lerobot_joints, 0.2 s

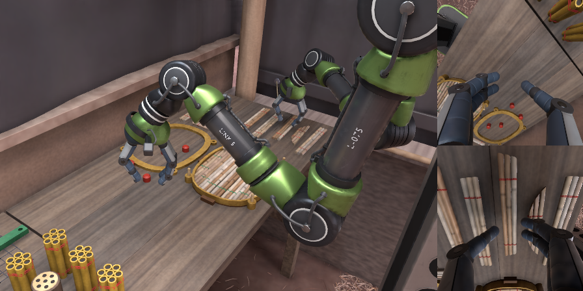R joints 45 -13 118 27 -76 138, 359 -433 43, -1 0 -100, -100 5 1, 36, tips 0 -27 145, 12 26 146, -12 26 146. L joints -5 3 125 -22 -93 -152, 493 223 168, 0 0 -100, 87 50 0, 36, tips 0 27 145, 12 -26 147, -12 -26 146. Torso joints 645. Base. Camera 91 787 675, 34 -78 -53, -90 -43 5
{"right_j1.pos": 45.2, "right_j2.pos": -12.6, "right_j3.pos": 118.1, "right_j4.pos": 26.6, "right_j5.pos": -75.6, "right_j6.pos": 137.9, "right_grip.pos": 28, "right_thumb_x.pos": 0.0, "right_thumb_y.pos": -26.9, "right_thumb_z.pos": 145.1, "right_index_x.pos": 11.5, "right_index_y.pos": 25.9, "right_index_z.pos": 146.2, "right_middle_x.pos": -11.5, "right_middle_y.pos": 26.1, "right_middle_z.pos": 146.4, "left_j1.pos": -5.3, "left_j2.pos": 2.7, "left_j3.pos": 124.6, "left_j4.pos": -21.8, "left_j5.pos": -92.5, "left_j6.pos": -152.5, "left_grip.pos": 29, "left_thumb_x.pos": 0.0, "left_thumb_y.pos": 27.1, "left_thumb_z.pos": 145.2, "left_index_x.pos": 11.5, "left_index_y.pos": -25.8, "left_index_z.pos": 146.7, "left_middle_x.pos": -11.5, "left_middle_y.pos": -26.1, "left_middle_z.pos": 146.5, "t1.pos": 645.2, "forward.pos": 0.0, "left.pos": 0.0, "turn_left.pos": 0.0}

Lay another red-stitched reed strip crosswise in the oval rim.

{"right_j1.pos": 46.1, "right_j2.pos": -12.7, "right_j3.pos": 115.4, "right_j4.pos": 25.6, "right_j5.pos": -71.6, "right_j6.pos": 138.7, "right_grip.pos": 28, "right_thumb_x.pos": 0.0, "right_thumb_y.pos": -26.5, "right_thumb_z.pos": 145.0, "right_index_x.pos": 11.5, "right_index_y.pos": 25.5, "right_index_z.pos": 146.3, "right_middle_x.pos": -11.5, "right_middle_y.pos": 25.9, "right_middle_z.pos": 146.3, "left_j1.pos": -5.3, "left_j2.pos": 2.7, "left_j3.pos": 124.6, "left_j4.pos": -21.8, "left_j5.pos": -92.5, "left_j6.pos": -152.5, "left_grip.pos": 29, "left_thumb_x.pos": 0.0, "left_thumb_y.pos": 26.5, "left_thumb_z.pos": 145.3, "left_index_x.pos": 11.5, "left_index_y.pos": -25.5, "left_index_z.pos": 146.7, "left_middle_x.pos": -11.5, "left_middle_y.pos": -26.8, "left_middle_z.pos": 146.5, "t1.pos": 645.3, "forward.pos": 0.0, "left.pos": 0.2, "turn_left.pos": 0.0}
